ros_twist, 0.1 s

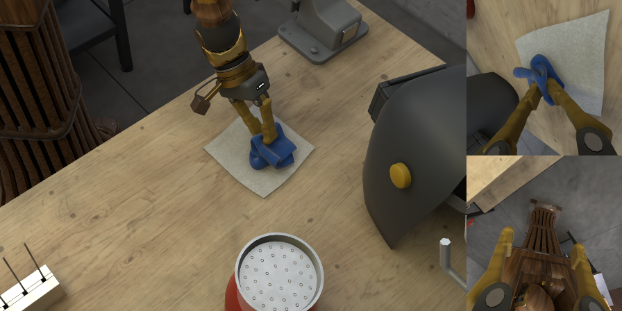R 295 48 1159, 0 0 -100, 0 -100 0, 100. L 308 600 941, 35 44 -83, -51 -65 -56, 7. Camera 869 545 1711, -55 0 -83, -6 100 4

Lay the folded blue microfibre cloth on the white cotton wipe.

right_twist: {linear: {x: 0.000, y: 0.000, z: 0.000}, angular: {x: 0.00, y: 0.00, z: 0.00}}
right_gripper: {position: 0.100}
left_twist: {linear: {x: 0.000, y: -0.005, z: 0.028}, angular: {x: 0.10, y: -0.11, z: 0.00}}
left_gripper: {position: 0.000}
